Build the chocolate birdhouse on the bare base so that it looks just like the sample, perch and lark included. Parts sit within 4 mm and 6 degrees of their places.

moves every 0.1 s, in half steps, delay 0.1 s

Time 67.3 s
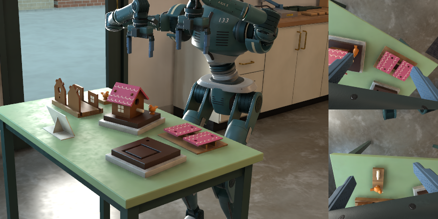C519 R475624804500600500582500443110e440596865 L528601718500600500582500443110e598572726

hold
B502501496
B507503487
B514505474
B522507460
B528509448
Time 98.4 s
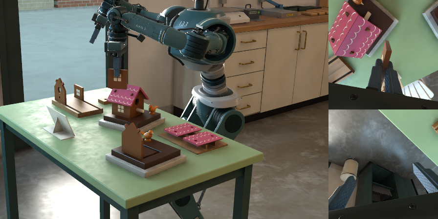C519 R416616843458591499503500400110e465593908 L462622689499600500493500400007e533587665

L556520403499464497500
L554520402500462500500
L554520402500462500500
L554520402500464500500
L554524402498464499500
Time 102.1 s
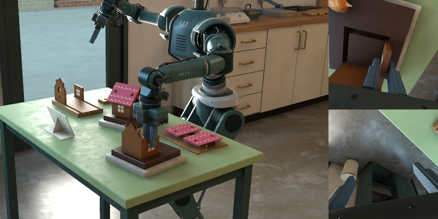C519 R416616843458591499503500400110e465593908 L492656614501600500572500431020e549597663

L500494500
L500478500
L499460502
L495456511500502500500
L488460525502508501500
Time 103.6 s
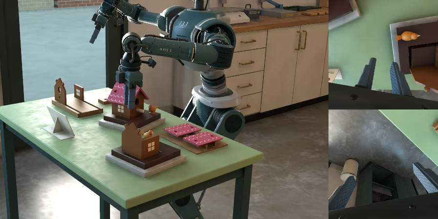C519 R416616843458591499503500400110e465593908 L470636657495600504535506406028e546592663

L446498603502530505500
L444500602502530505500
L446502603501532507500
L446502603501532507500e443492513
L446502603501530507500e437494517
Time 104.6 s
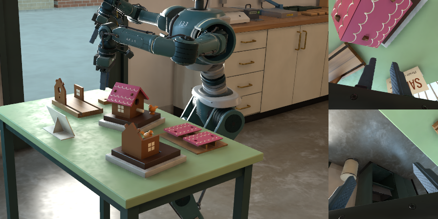C519 R416616843458591499503500400110e465593908 L442635711489599510480508402028e513591673

L447504605501532507500e424496551
L446504603501530507500e428492555
L447504601501530507500
L447506601501530507500
L445510600501530507500
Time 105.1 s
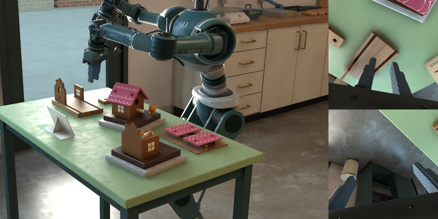C519 R416616843458591499503500400110e465594908 L429636738487598514453507412028e494591688

L445516600501530507500
L447522601501530507500
L448530597498528508500e451512583
L451536592498526508500e456514585
L454538585500524509500e466514579
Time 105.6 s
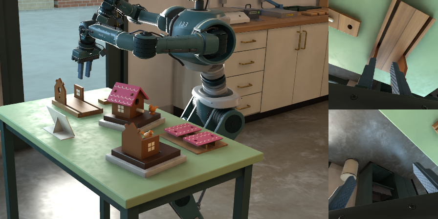C519 R416616843458591499503500400110e465593908 L416641762486597518433504426028e482594705

L466538564501520507500
L477528540499512506500
L489520519498506504500
L495514506
hold
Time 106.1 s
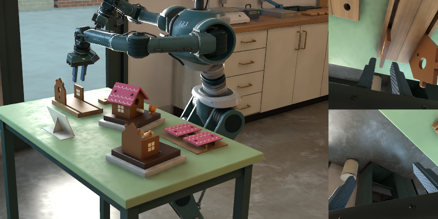C519 R416616843458591499503500400110e465593908 L409649777484597519422500437028e477597720

hold
L500500500
hold
L500504500
L501518498
L501534498502500501500
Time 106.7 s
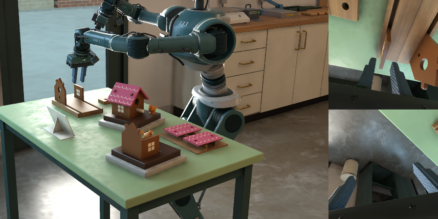C519 R416616843458591499503500400110e465593908 L409651777484597519422500437028e477598720

L501542498
L501540498
L500528500
L500518500
L499508502
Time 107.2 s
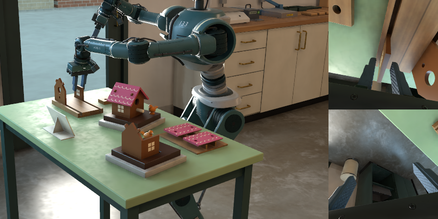C519 R416616843458591499503500400110e465593908 L409659777484597520422500437028e477603720

hold
L500500500
L500500500500500500472
hold
hold
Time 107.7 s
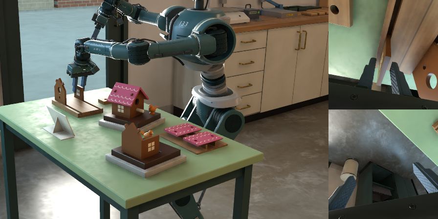C519 R416616843458591499503500400110e465593908 L409660777483597520422500437019e477604720

hold
hold
hold
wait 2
L501482498
L502464496500498500500
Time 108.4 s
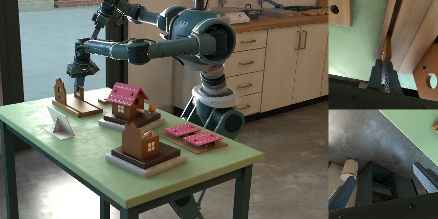C519 R416616843458591499503500400110e465593908 L409659777484597520422500437007e477603720

L508448484498494499500
L517442468499490497500
L525428450499484497500e515456448
L530416441500480496500e522448444
L533414434500478496500
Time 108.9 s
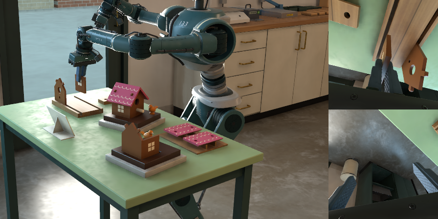C519 R416616843458591499503500400110e465593908 L413642767483597517430500429007e480593710

L535422428500476496500
L540434417497472497500
L546448409497470497500
L552466403499466497500e559478424
L553478399499464497500
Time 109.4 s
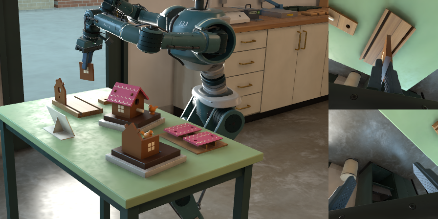C519 R416616843458591499503500400110e465593908 L423627748481597512447501415007e488587696

L554490397498464499500
L556500398498466499500
L559504397498464499500
L558506399501464498500e578504446
L557506401500464500500e579502453
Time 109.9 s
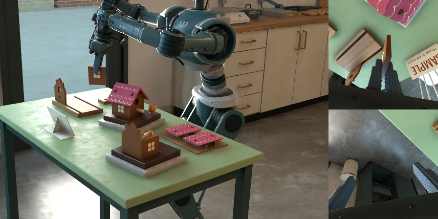C519 R416616843458591499503500400110e465593908 L439626719479598505480500402007e511586675

L555506400498464499500e581504458
L556508398498464499500e580508464
L554510397498464499500e580508471
L556510398498466499500
L556506398498466499500
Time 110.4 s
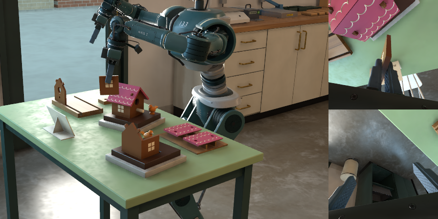C519 R416617843458591499503500400110e465594908 L453628692478598497512499401007e533588665

L556508398498464499500
L556512398498464499500
L556514398500464500500
L553516399499466502500
L548522397497466501500
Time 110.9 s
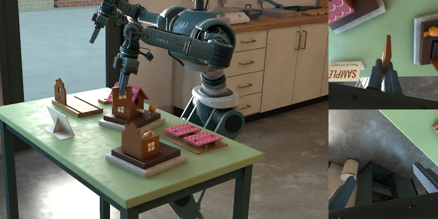C519 R416616843458591499503500400110e465594908 L467631666480597490543499410007e551592663

L543530397497466501500
L538538399498468504500e536504503
L535548401498472504500
L527552404498474504500
L520556414498476504500
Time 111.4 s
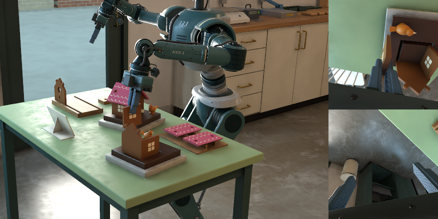C519 R416616843458591499503500400110e465593908 L476642639482597484566499425007e560594663

L511546434498482504500
L504536458497490501500
L497522479
L496512489
L497506497
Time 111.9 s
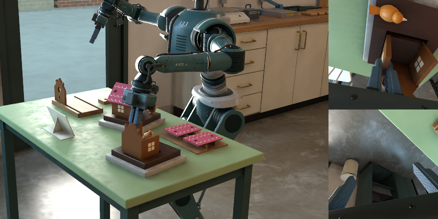C519 R416616843458591499503500400110e465593908 L477650629483597481572499431007e558596663

hold
L499500502
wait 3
L499502497
L495506496502500501500
L496510498
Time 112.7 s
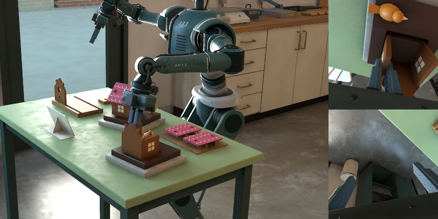C519 R416616843458591499503500400110e465593908 L477651628482597481572499431007e558596663

L498510499
L500512500
L500514500
L500514500
L500512500
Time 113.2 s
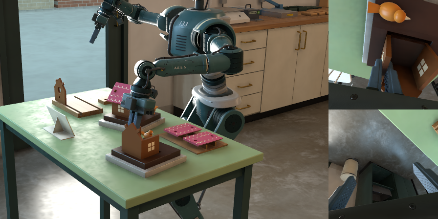C519 R416616843458591499503500400110e465593908 L477654628482597482572500431007e557596663

hold
hold
hold
L500504500500500500515
L500504500500500500513
hold
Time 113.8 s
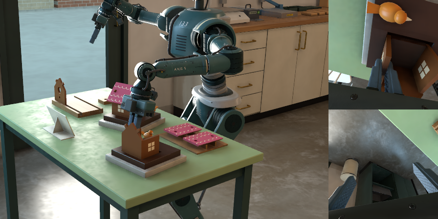C519 R416616843458591499503500400110e465593908 L477656628482597481572500431015e557597663

hold
L502488501
L500470500
L498458504
L493456510500504500500
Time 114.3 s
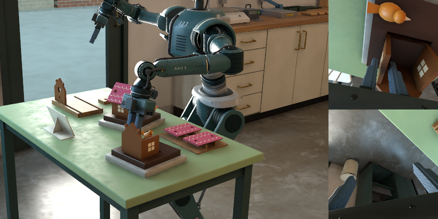C519 R416616843458591499503500400110e465593908 L477652628482597481572500431020e558596663

L484458526503510499500
L469458547503518499500
Re501500498 L454458567503524499500e474486499
L446456579504528500500
L443460586504532500508
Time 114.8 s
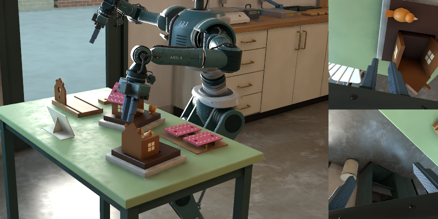C519 R416616843458591499503500400110e465593908 L469641639480597486562501421020e553593663

L443468590504532502500
L440476591503534503500
L437480592502534505500
L437484592502534505500e451490506
L437488592502534505500e450488508
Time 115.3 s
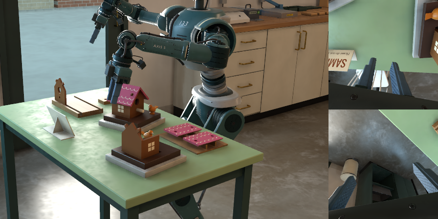C519 R416616843458591499503500400110e465593908 L454633663474597495536504407028e541592663

L437488592502534505500
L438488595504534506500
L439488593503532508500
L439488593503532508500
L439488593501534507500e436494523
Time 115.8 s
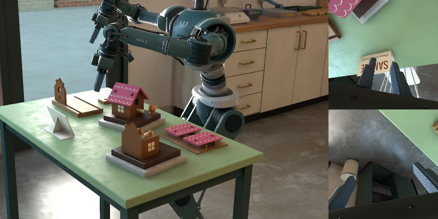C519 R416616843458591499503500400110e465593908 L438630688469595505506507400028e525590667

L439488593502534505500e434490529
L442488592501534507500e435494532
L442490592501534507500e435498536
L440490591503534508500e435496540
L440490591504534506500
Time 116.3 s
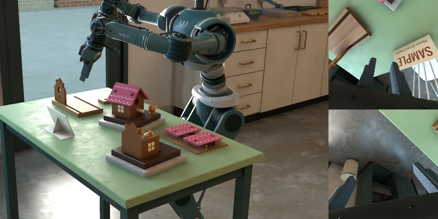C519 R416616843458591499503500400110e465593908 L423627712467593516475508404028e508589677

L441492594501534507500
L441496594501534507500
L439500593500532509500
L439504593502532510500
L440512591502532510500e445506571
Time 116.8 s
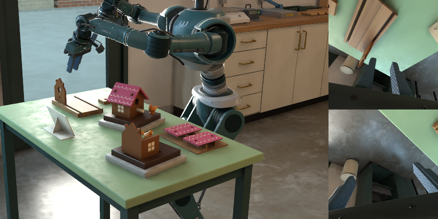C519 R416616843458591499503500400110e465593908 L407626736468591527447507416028e490590693

L441522589502532510500
L445530585501530512500
L450538578500526513500
L458538562499520511500
L471532544500514509500
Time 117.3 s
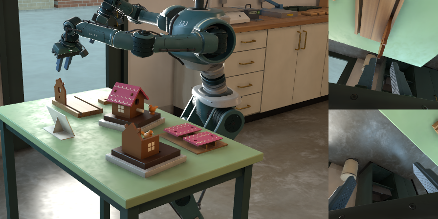C519 R416616843458591499503500400110e465593908 L394633759469588537426502433028e479595713

L483522523500508504500
L492516507
L498508504
L500504500
hold
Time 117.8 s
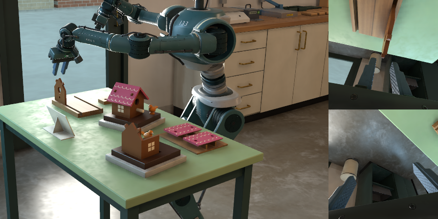C519 R416616843458591499503500400110e465593908 L390638764469587539422500437028e478597717

hold
hold
L500516500501500503500
L499532502
L500548500
L499552502
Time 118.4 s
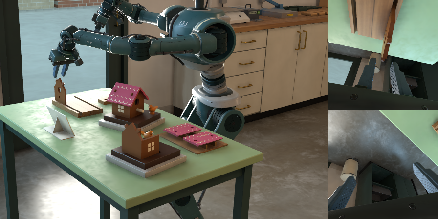C519 R416616843458591499503500400110e465593908 L390642763468586539422499437028e478600716

L499546502
L499534502e498512504
L500522500e500504500
L501514498
L501508498
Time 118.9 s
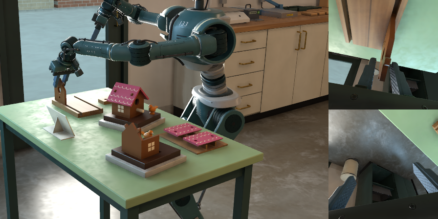C519 R416616843458591499503500400110e465593908 L390651764468586539422499437028e478604716

hold
hold
L500500500500500500472
hold
hold
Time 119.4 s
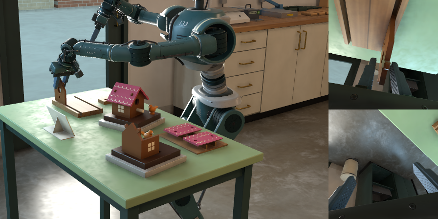C519 R416616843458591499503500400110e465593908 L390652764468586539422499437019e479604716

hold
hold
hold
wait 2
L500484500
L503468499
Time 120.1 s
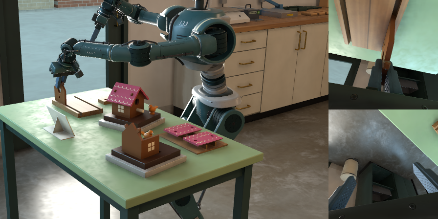C519 R416616843458591499503500400110e465593908 L390652764468586539422500437008e479604716

L513462486
L525468470
L538464447
L552458431502498501500
L563458421e552482407
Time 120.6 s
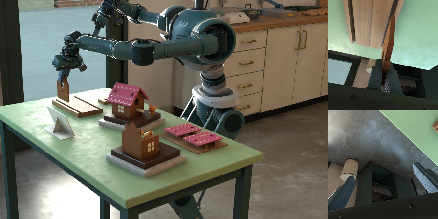C519 R416616843458591499503500400110e465593908 L398642754467586539423499436007e484600702

L566464418503498499500e561484411
L568472415503498499500e567486417
L571478414e573498424
L572484412500498500500e579500429
L573488415e583498435
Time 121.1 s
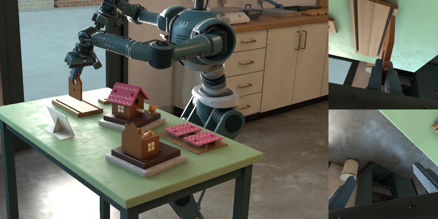C519 R416616843458591499503500400110e465593908 L415634731465585539424499435007e502598680

Re500500500 L573492415502498501500
L573494413503498499500
L574492411502498501500
L576498412
L575494414500498500500
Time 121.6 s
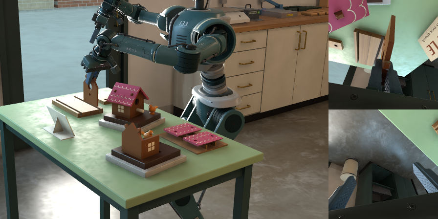C519 R416616843458591499503500400110e465593908 L434633709464584539426499433007e526598667

L576494416503498499500
L575492414502498501500
L573494413500498500500
L573496413500496500500
L572494412
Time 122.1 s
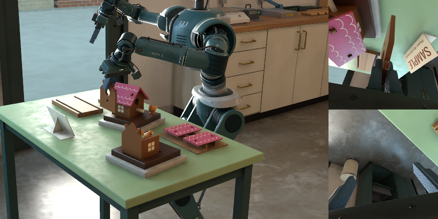C519 R416616843458591499503500400110e465593908 L454631686462584539427499431007e548598663

L572494410502498501500
L572494412502498501500
L573496415
L573496415500498500500
L571494414500496500500
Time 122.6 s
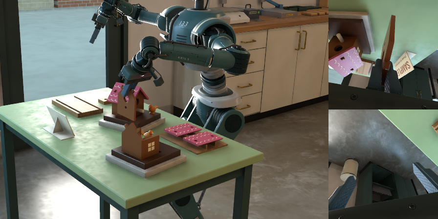C519 R416616843458591499503500400110e465593908 L472630663461583539429499430007e565596664

L571494414502496501500
L571498414
L569500413500498500500
L563510417500498500500
L552520425
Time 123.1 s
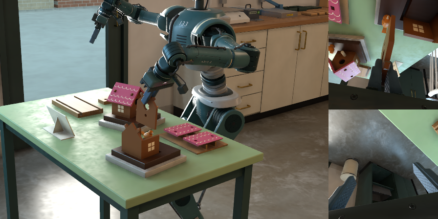C519 R416616843458591499503500400110e465593908 L489629642459583539430500428007e571595665

L529534447500498500500
L504542467
L490544480
L487540485
L491530491
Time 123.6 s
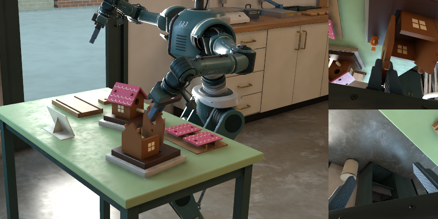C519 R416616843458591499503500400110e465593908 L492640631459582539431500428007e567597664

L494516493
hold
hold
L499500502
hold
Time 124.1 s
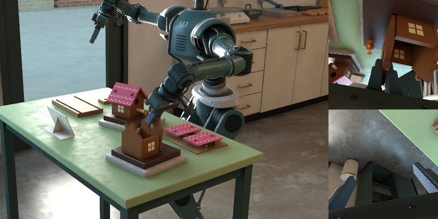C519 R416616843458591499503500400110e465593908 L491642630459582539431500428007e565597664

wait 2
L499502497
L497506497
L497510497
L502510496
L503508497499500497500
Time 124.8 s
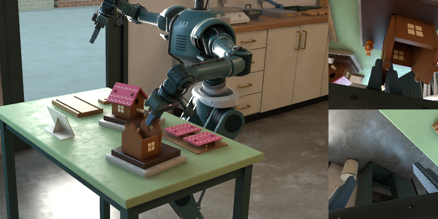C519 R416616843458591499503500400110e465593908 L491643630459582539431500428007e564598664

L501508498497500497500
L499512502495500496500
L497514505493500492500
L497512505
L498510504495500496500
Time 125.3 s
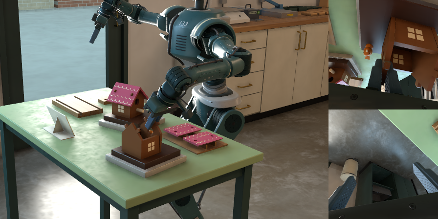C519 R416616843458591499503500400110e465593908 L491646630462585536431500428007e565598664

hold
L502504501499500497500
hold
hold
L500502500501500498514
L500502500501500498512
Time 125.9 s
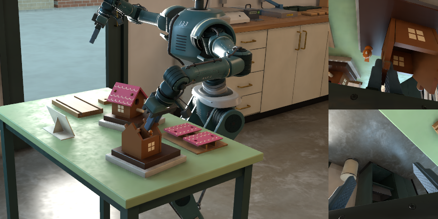C519 R416616843458591499503500400110e465593908 L491647631463586535431500428011e565598664

L500502500
hold
L500496500
L500480500
L500460500
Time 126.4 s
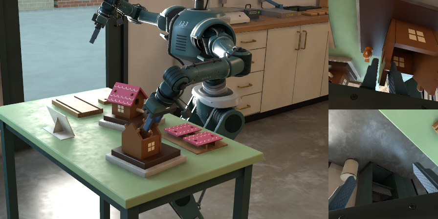C519 R416616843458591499503500400110e465593908 L491646631464586535431500428019e564598664

L499444502
L499438506
L495442520497506503500
L490450540491510505500
L485448561487516505500
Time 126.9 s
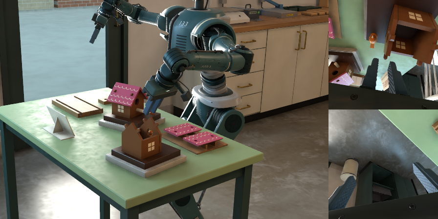C519 R416616843458591499503500400110e465593908 L490632635463587534428497430019e567596664

L481442579482520505500
L478448591481522507500
L478460596480524506508
L475474601480526506500
L475486605479528503500
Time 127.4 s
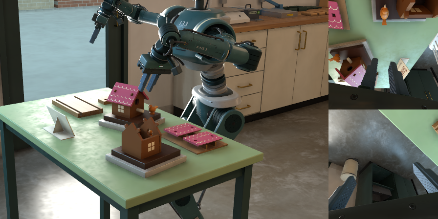C519 R416616843458591499503500400110e465593908 L484620658465590525417482448028e572594665

L477498606479528502500
L475506605479530502500
L476512604479530502500
L475518605479528502500
L476518604479528502500e445506490
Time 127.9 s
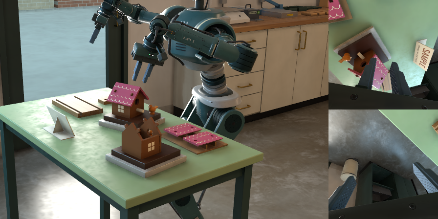C519 R416616843458591499503500400110e465593908 L479621683468593516408473473027e568594664

L476518604479528502500e432504490
L474516605480528500500e414504491
L474518605480528500500
L474518605478530501500
L474518605478528501500
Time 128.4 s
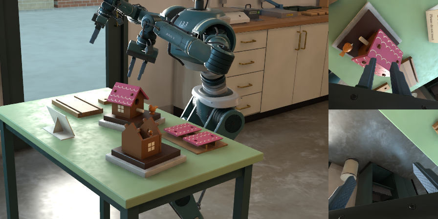C519 R416616843458591499503500400110e465593908 L472626713470595504405470505027e542597663

L473518606479528502500
L473518606479528502500
L475518605478528501500
L475518605478528499500e373484569
L474520605480528500500e387466578
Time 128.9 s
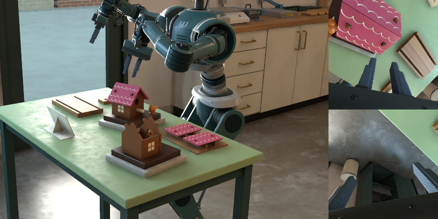C519 R416616843458591499503500400110e465593908 L466631740470595493410474535027e508596676

Re502498501 L474522605480528500500e397458589
L476526604480528500500e408454599
L477534602478528499500e416472605
L474538598480526500500e427486610
L478550596481526498500
